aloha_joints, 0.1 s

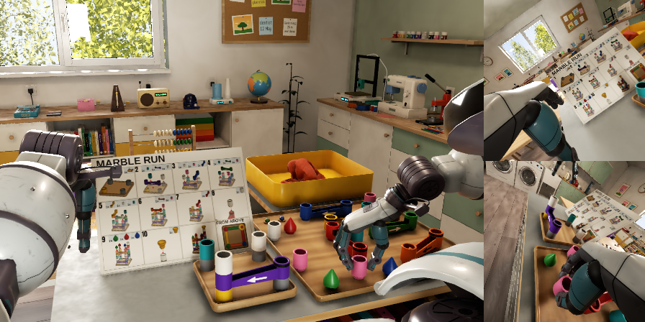R joints 143 66 -109 133 75 -49 29, 598 -150 51, 0 0 -100, 71 70 0, 28, tips 22 34 152, 34 82 154, 8 82 153. L joints 116 74 -62 101 81 -60 12, 807 445 205, 20 -6 -98, -94 26 -21, 119, tips 22 14 152, 30 -130 154, 6 -130 154. Torso joints 272. Camera -97 578 604, 83 -47 -29, -49 -87 1
[2.018, 1.285, -1.083, 1.755, 1.410, -1.040, 0.211, 1.00, 0.022, 0.014, 0.152, 0.030, -0.130, 0.154, 0.006, -0.130, 0.154, 2.488, 1.143, -1.898, 2.326, 1.303, -0.857, 0.512, 0.23, 0.022, 0.034, 0.152, 0.034, 0.082, 0.154, 0.008, 0.082, 0.153, 0.272]

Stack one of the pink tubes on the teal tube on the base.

[2.016, 1.285, -1.084, 1.753, 1.411, -1.037, 0.209, 1.00, 0.022, 0.014, 0.152, 0.030, -0.130, 0.154, 0.006, -0.130, 0.154, 2.525, 1.092, -1.878, 2.302, 1.340, -0.885, 0.552, 0.10, 0.025, 0.062, 0.143, 0.032, 0.067, 0.150, 0.008, 0.069, 0.148, 0.272]
